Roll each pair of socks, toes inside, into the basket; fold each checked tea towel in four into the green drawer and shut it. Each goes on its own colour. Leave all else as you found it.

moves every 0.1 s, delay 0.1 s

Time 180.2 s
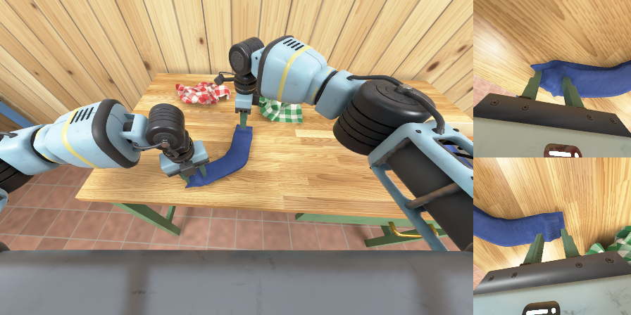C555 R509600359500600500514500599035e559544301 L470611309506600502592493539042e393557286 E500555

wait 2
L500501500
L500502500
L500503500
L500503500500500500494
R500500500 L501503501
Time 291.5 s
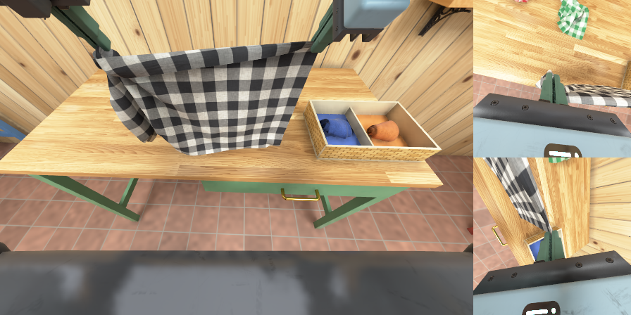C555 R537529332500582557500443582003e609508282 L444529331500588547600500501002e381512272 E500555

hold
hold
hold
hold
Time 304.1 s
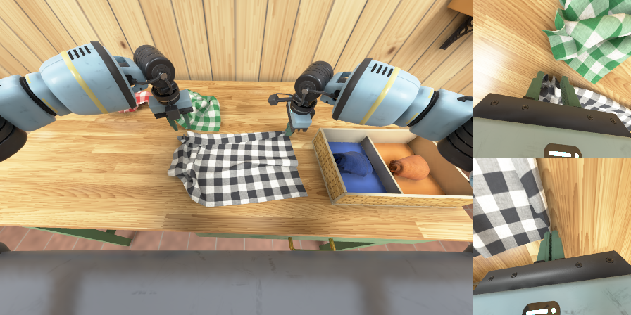C555 R550608353500599515500485599002e604546291 L454599352500599511595497531034e400542292 E500555

L498497496498481499500
L497497497498481499500
L498497497498481499500
L498498497498481499500
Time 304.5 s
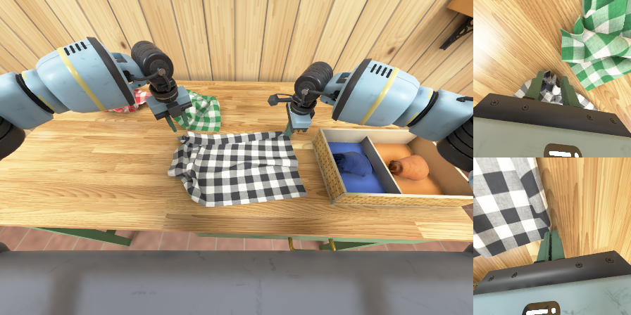C555 R550608353500599515500485599002e604546291 L453598351499600507582497557034e400541292 E500555

L498498497498481499500
L498498497498481499500
L498498497499481499500
L497498497499481499500
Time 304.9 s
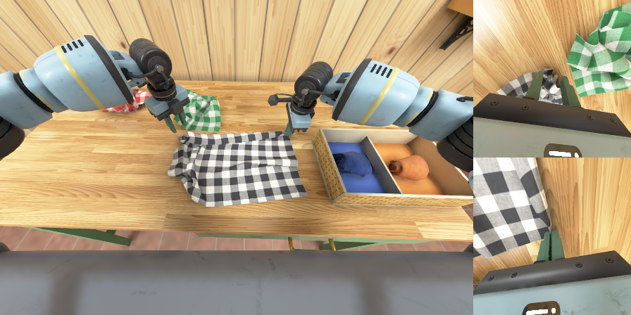C555 R550608353500599515500485599002e604546291 L452597349499600504563498578034e400540292 E500555

L497497497498481499500
L498497497498481499500
L498497497498481499500
L498498497498483499500e498496499
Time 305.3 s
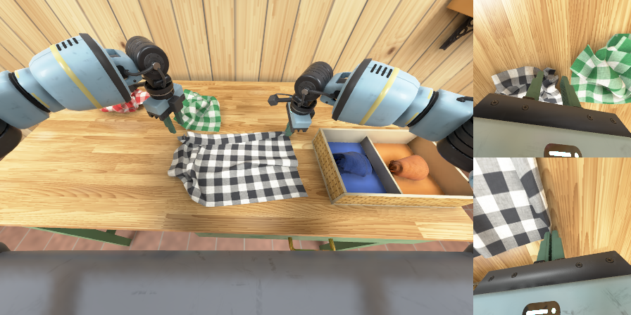C555 R550608353500599515500485599002e604546291 L451595348499600502537499593034e399540291 E500555

L499499498499490499500
hold
L500500500
hold
R500501500500500500514
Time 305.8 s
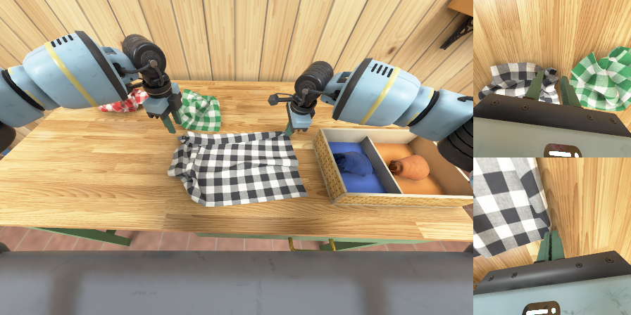C555 R550607353500599515500485599002e604546291 L451595347500600500526500597034e398539291 E500555

R500501501500500500507
R500501502499500500513
R500501502
R500501502500500500511
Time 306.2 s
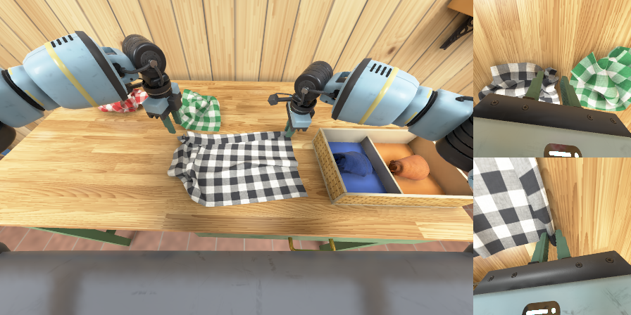C555 R550608354500599514500486599018e604546292 L451595347500600500526500597034e398539291 E500555

R500500502
R500497503500500500505
R500491503499503501500
R500485504498506501500
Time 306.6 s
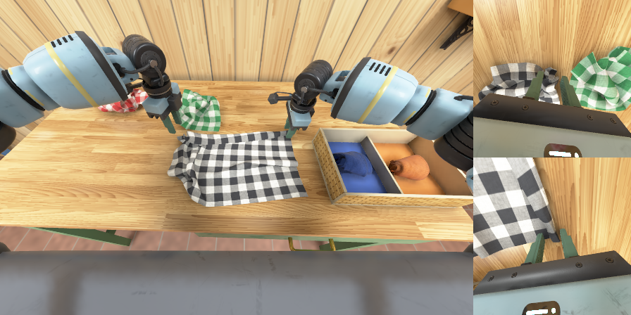C555 R550607355500599514500486599032e603546292 L451595347500600500526500597034e398539291 E500555

R500479505498509501500
R500477505498509501500
R500486503498506501500
R500495501
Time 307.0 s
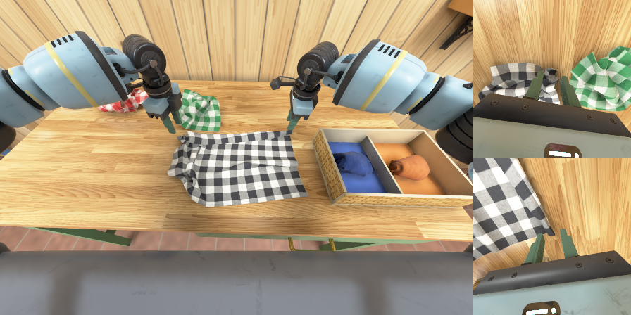C555 R550598357500599511512489599032e601543293 L451595347500600500526500597034e398539291 E500555

hold
hold
R499506492498497499485
R499512485495495499475
R499514484494494499500
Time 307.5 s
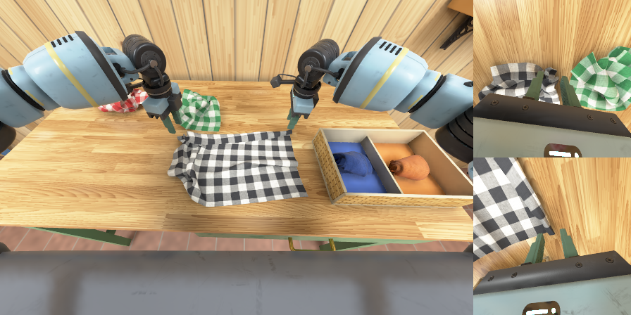C555 R550599355500600509512491599031e601542293 L451595347500600500526500597034e398539291 E500555

R500513487495495499500
R499513490496497500500
R499513494498499500500
R499513497
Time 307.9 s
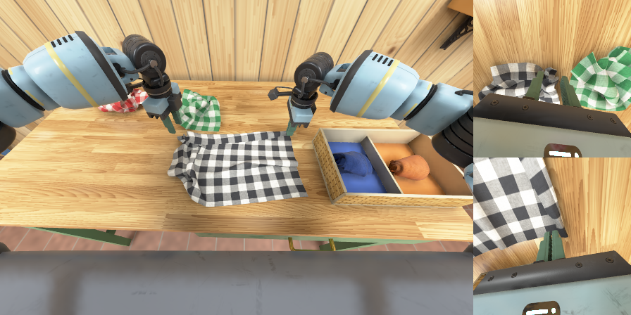C555 R549605350500600502505498600004e602545293 L451595347500600500526500597034e398539291 E500555

R499512499
R499507500
R500502500
hold
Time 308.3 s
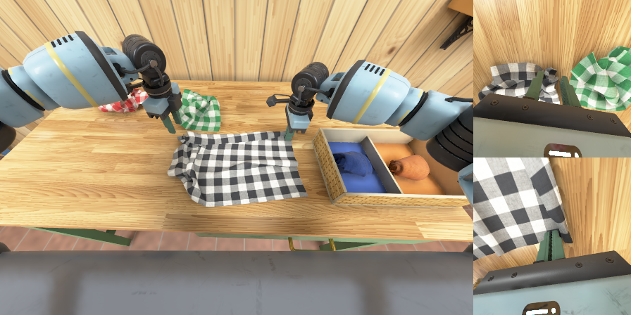C555 R549610349501600501505499600004e601548293 L451595347500600500526500597034e398539291 E500555

hold
R500500500
R500501500
R500502500
R500502500
R500502500
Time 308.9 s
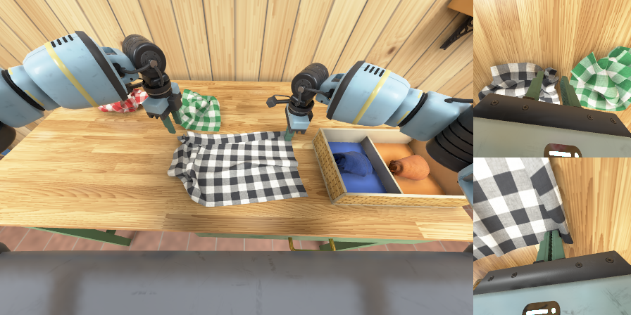C555 R549610349501600501505499600004e602548293 L451595347500600500526500597034e398539291 E500555

R500502500
R500502500500500500508
R500502502
R500502504500500500514
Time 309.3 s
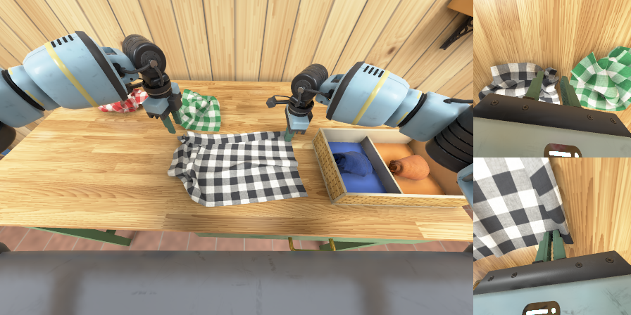C555 R549610349501600502505498600011e602548293 L451595347500600500526500597034e398539291 E500555

R500502505
R500502504500500500509
R500502505
R500502505500500500508
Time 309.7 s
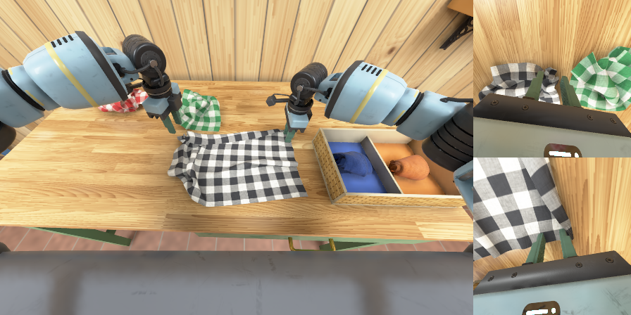C555 R549610351500600501505499600029e600548293 L451595347500600500526500597034e398539291 E500555

R501502505
R501502505500500500508
R501502505
R500502505500500500509
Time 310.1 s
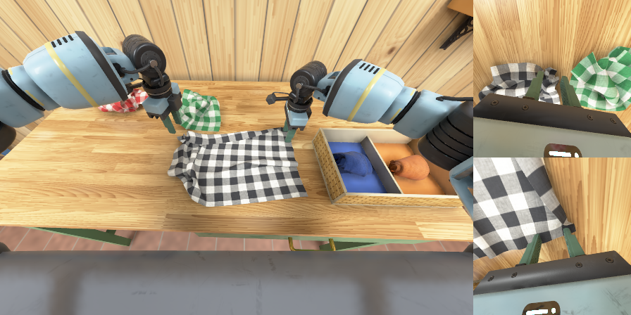C555 R549610353500600501505499600045e599548294 L451595347500600500526500597034e398539291 E500555

R500502505
R500502505501500500508
R501501505
R501502505
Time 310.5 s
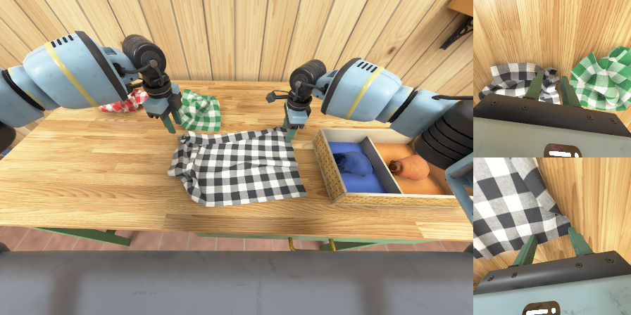C555 R549610355500600501505499600062e597548295 L451595347500600500526500597034e398539291 E500555

hold
hold
hold
R500495500500501499500 L512498490500506500500
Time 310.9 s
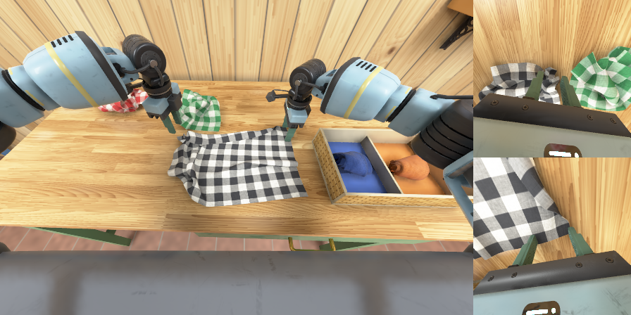C555 R549610356500600501505499600062e597548295 L451595347500600500526500597034e398539291 E500555

R499488500500502499500 L523496479500511501500
R498485500500503500500 L527495475500513501500
R497486500499504501495 L525496476499513500500
R495489501500509500500 L525498478499513500500
